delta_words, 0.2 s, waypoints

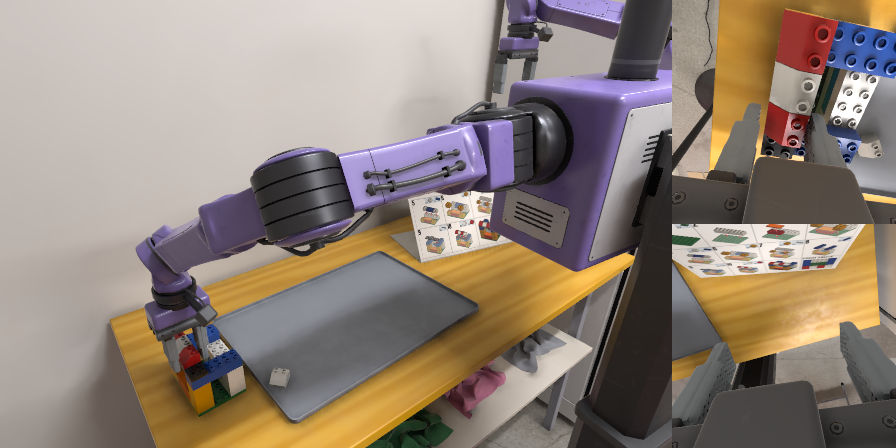R 470 165 1190, 0 100 0, 88 0 47, 94. L -272 536 589, 0 100 0, 78 0 63, 41. Base. Camera 640, -1 43 90, 100 2 0

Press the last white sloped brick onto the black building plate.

R right 0 L right 14 up 25 away 3 ccw 2 B500500500
